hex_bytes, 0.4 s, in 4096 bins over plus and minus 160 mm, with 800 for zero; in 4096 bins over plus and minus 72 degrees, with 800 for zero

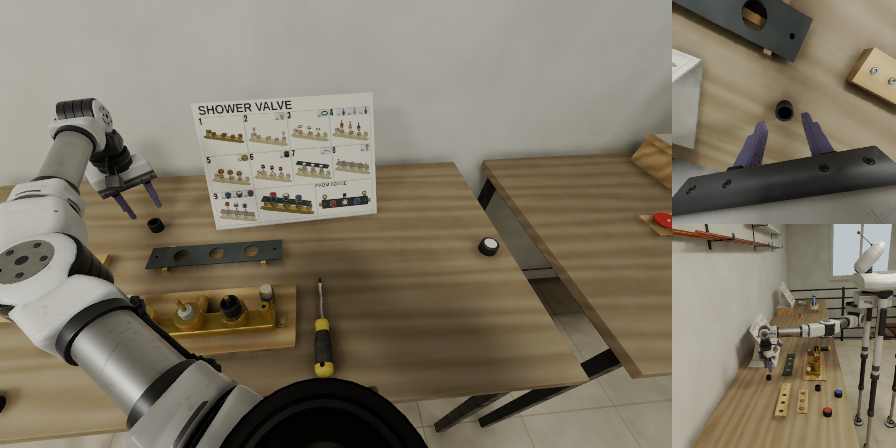R -459 481 503, 1 100 -1, -73 0 -68, 48. Base. Head -6 47. Camera 559, 0 73 68, 100 0 0

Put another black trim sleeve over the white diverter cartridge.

7FD7FC94E800800800909800800800800800
